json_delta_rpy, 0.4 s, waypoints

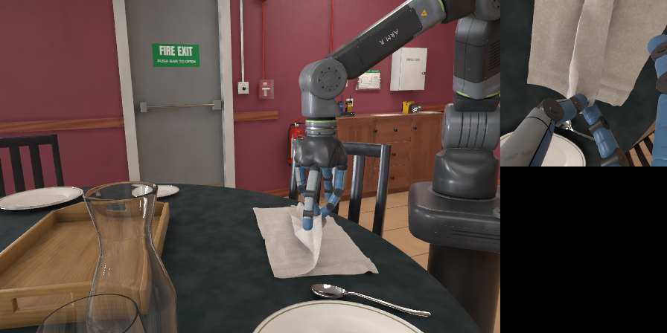R 315 354 117, 0 1 -100, -100 2 0, 0, tips 0 -5 148, 90 0 145, 1 7 148, -89 0 145. Camera 172 1019 347, 39 -90 -21, -92 -40 -2

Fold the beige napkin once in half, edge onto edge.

{"arm": {"position": {"x": -47.4, "y": -4.6, "z": -40.7}, "rotation": {"roll": 0.0, "pitch": 0.0, "yaw": -5.4}, "thumb": {"thumb_x": 0.0, "thumb_y": 17.5, "thumb_z": -10.7}, "index": {"index_x": -0.3, "index_y": 0.0, "index_z": 0.1}, "middle": {"middle_x": -0.7, "middle_y": -23.2, "middle_z": -14.2}, "ring": {"ring_x": -0.1, "ring_y": 0.0, "ring_z": 0.5}}}
